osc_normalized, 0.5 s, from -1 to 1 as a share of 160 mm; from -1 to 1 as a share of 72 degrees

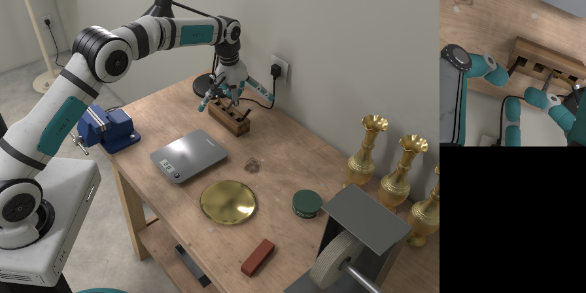R 500 571 171, 13 4 -99, -19 98 1, 26, tips 0 -21 132, 112 -36 129, 12 17 132, -12 17 133, -113 -37 129. Camera 574 -495 986, -9 72 -69, 99 11 0

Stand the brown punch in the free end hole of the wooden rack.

[-0.159, -0.206, 0.172, -0.021, 0.088, -0.002, 0.67, 0.000, 0.000, 0.000, 0.000, 0.000, 0.000, 0.000, 0.000, 0.000, 0.000, 0.000, 0.000, 0.000, 0.000, 0.000]
